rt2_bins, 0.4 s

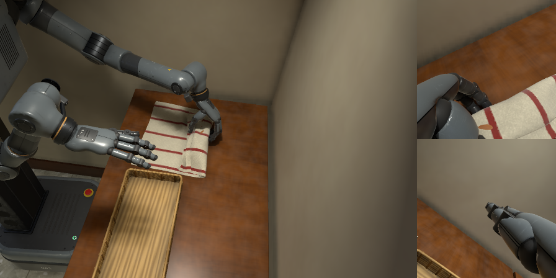R 481 -229 263, 31 -3 -95, 95 -7 31, 28, tips 58 103 74, 33 143 96, 6 153 101, -22 144 97. L 690 65 45, -28 -26 -92, -96 12 26, 63, tips 17 -4 124, 27 -83 125, 6 -84 125, -16 -83 121. Base. Camera 673 -698 943, 4 64 -77, 100 4 8

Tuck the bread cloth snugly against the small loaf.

0 128 128 128 128 128 128 180 128 128 128 128 128 128 128 128 128 128 128 128 124 129 132 125 99 127 144 128 128 128 128 128 128 128 128 128 128 128 128 128 128 128
